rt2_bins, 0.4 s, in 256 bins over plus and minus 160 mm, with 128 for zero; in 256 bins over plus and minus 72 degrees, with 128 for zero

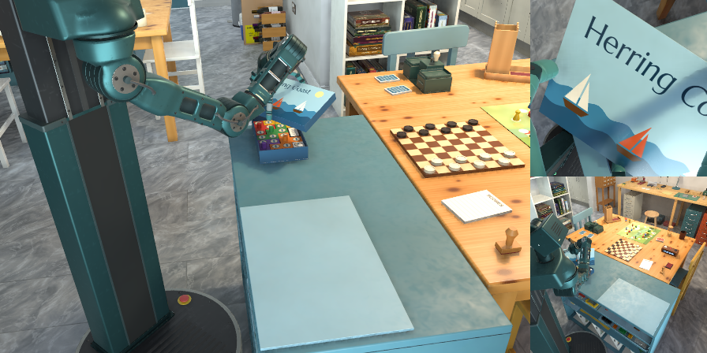R 48 582 164, -28 35 -89, 96 4 -29, 148, tips 0 -77 151, 86 49 142, -86 50 142. Base. Camera 972 -588 773, -55 65 -52, 78 62 -5

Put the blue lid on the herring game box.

0 115 110 120 95 137 100 0 128 128 128 128 128 128 128 128 128 128 128 128
